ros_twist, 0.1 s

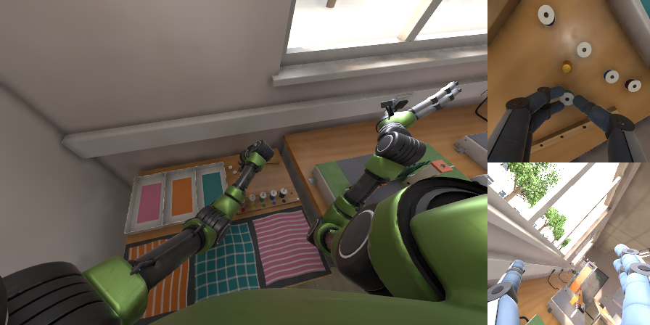R 463 -636 487, 49 -79 36, -68 -10 72, 126, tips 0 -75 146, 12 74 147, -12 74 147. L 561 -117 36, 0 -1 -100, 72 70 0, 11, tips 0 14 144, 12 -14 146, -12 -13 145. Base. Head -10 55. Camera 104 -15 791, 56 -10 -82, -17 -98 0

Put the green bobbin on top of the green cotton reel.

right_twist: {linear: {x: 0.000, y: 0.000, z: 0.000}, angular: {x: 0.00, y: 0.00, z: 0.00}}
right_gripper: {position: 0.126}
right_thumb: {thumb_x: 0.000, thumb_y: 0.000, thumb_z: 0.000}
right_index: {index_x: 0.000, index_y: 0.000, index_z: 0.000}
right_middle: {middle_x: 0.000, middle_y: 0.000, middle_z: 0.000}
left_twist: {linear: {x: 0.003, y: -0.002, z: 0.015}, angular: {x: 0.00, y: 0.00, z: 0.00}}
left_gripper: {position: 0.000}
left_thumb: {thumb_x: 0.000, thumb_y: 0.000, thumb_z: 0.000}
left_index: {index_x: 0.000, index_y: 0.000, index_z: 0.000}
left_middle: {middle_x: 0.000, middle_y: 0.000, middle_z: 0.000}
cmd_vel: {linear: {x: 0.000, y: 0.000}, angular: {z: 0.00}}
head: {pan: 0.00, tilt: 0.00}
